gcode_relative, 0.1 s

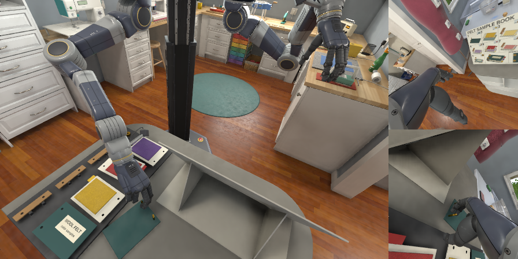R 611 -253 33, 16 -19 -97, 78 63 0, 56, tips 15 12 124, 24 82 125, 6 82 125, -10 40 66, -21 39 60. L 451 348 377, 0 0 -100, -100 0 0, 96, tips 15 12 123, 21 -106 124, 4 -106 125, -13 -107 122, -28 -104 102. Base. Camera 901 -167 597, -70 20 -69, 21 97 7

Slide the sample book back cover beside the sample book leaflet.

T1 G91 G1 X5.1 Y3.0 Z9.2 A0.3 B0.3 C-0.3 S55.6
